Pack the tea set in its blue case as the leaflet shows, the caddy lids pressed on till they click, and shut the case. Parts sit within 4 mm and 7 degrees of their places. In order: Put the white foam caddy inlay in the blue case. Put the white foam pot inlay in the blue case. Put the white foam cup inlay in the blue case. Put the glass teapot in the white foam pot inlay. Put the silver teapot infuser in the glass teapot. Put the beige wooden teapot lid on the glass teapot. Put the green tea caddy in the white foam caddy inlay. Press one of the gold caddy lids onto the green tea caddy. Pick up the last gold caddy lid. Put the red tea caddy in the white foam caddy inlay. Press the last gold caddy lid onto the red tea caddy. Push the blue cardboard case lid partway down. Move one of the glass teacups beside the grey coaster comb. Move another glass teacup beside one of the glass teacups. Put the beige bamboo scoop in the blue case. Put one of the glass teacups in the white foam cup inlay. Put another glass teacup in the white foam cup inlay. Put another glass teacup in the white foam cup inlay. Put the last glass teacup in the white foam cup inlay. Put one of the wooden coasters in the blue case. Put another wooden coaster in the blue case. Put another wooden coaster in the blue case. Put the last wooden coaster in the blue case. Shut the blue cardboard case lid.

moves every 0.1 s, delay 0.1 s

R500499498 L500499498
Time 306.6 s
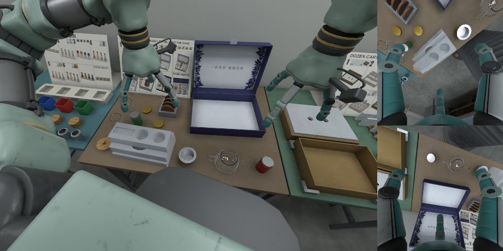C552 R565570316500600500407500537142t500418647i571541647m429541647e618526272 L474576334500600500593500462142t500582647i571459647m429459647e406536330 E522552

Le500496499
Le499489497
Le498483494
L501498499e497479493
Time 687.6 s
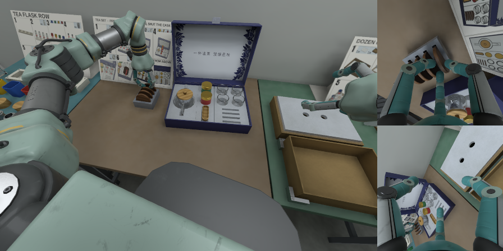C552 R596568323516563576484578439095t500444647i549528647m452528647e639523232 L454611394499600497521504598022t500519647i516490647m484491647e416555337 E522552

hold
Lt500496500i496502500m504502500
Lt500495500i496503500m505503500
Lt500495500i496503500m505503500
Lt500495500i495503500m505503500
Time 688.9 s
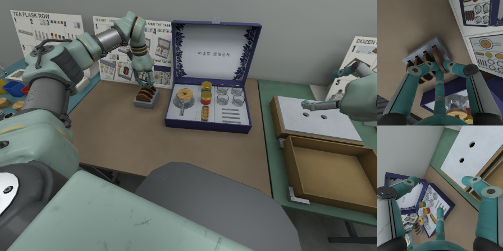C552 R596568323516563576484578439095t500444647i549528647m452528647e639523232 L454612394499600497521503598006t500515646i507495646m493495646e416555337 E522552

L501494498i495506497m504506497
L501490499
L500487499
L500484499
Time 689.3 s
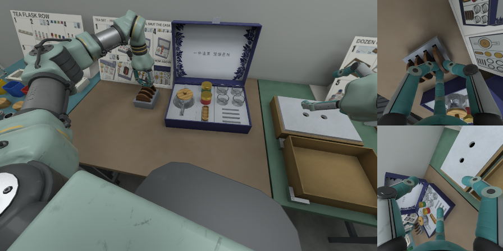C552 R596568323516563576484578439095t500444647i549528647m452528647e639523232 L454610394499600497521503598005t500515647i507495646m493495646e416554337 E522552

L500481498i496506497m504506497
L500476499
L500471499
L501462498
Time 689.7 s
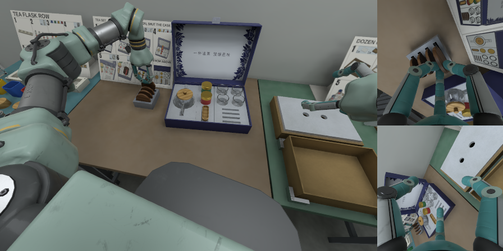C552 R596568323516563576484578439095t500444647i549528647m452528647e639523232 L454605394499600497521503598005t500515647i507495646m493496646e416551337 E522552

L503453496
L511452488500499500500i497506497m503506497
L522461477501498501500
L531474466501497501500
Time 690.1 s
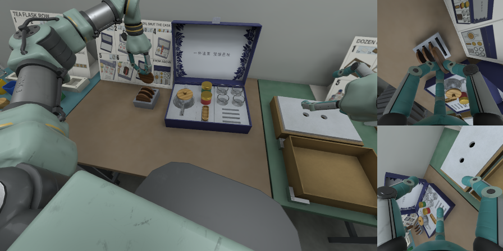C552 R596568323516563576484578439095t500444647i549528647m452528647e639523232 L455593394499600497521503598005t500515647i507496646m493496646e417543337 E522552

L537484460501496500500
L539490457501495499500t500492496i498505498m502506497
L541493456501495499500e507508504
L541494456501496500500
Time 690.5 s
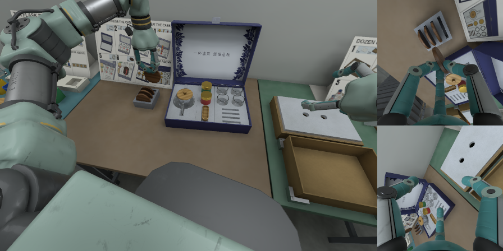C552 R596568323516563576484578439095t500444647i549528647m452528647e639523232 L467584382499600498517502599005t500515647i507496646m493496646e416541336 E522552

L540495457501496500500
L541495459
L544495462500497499500
L548496467500498499500
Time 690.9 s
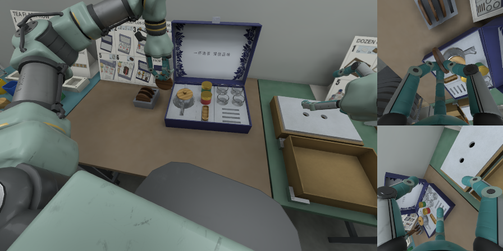C552 R596568323516563576484578439095t500444647i549528647m452528647e638523232 L480583367499600500512500599005t500516647i507496646m493496645e419543338 E522552

L551498472
L553500476
L554500479
L554500480
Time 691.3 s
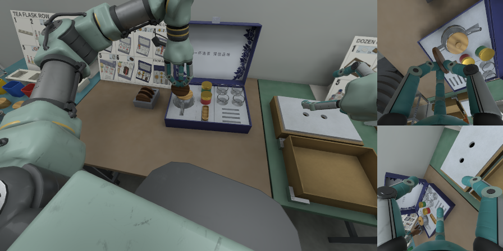C552 R596568323516563576484578439095t500444647i549528647m452528647e638523232 L497582358499600500511500599005t500516647i507496646m493496645e432543342 E522552

L555500480e554504507
L555500479
L555500479e554497501
L555501479
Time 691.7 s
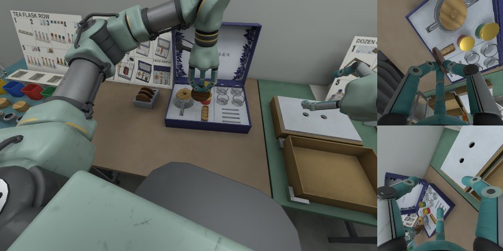C552 R596568323516563576484578439095t500444647i549528647m452528647e638523232 L516583351499600500511500599005t500516647i507496646m493496645e449544345 E522552

L555503480
L552509481
L548519483
L538529486
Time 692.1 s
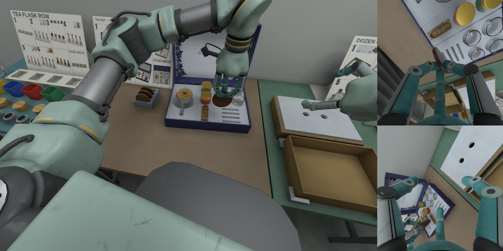C552 R596568323516563576484578439095t500444647i549528647m452528647e638523232 L534584344499600500511500599005t500516647i507496646m493496645e467543344 E522552

L526536490
L514535494
L505530497
L500521499
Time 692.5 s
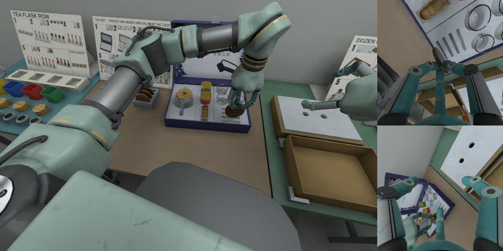C552 R596568323516563576484578439095t500444647i549528647m452528647e638523232 L545595341499600500511500599005t500515647i507496646m493496645e476550342 E522552

L499511499
hold
hold
hold
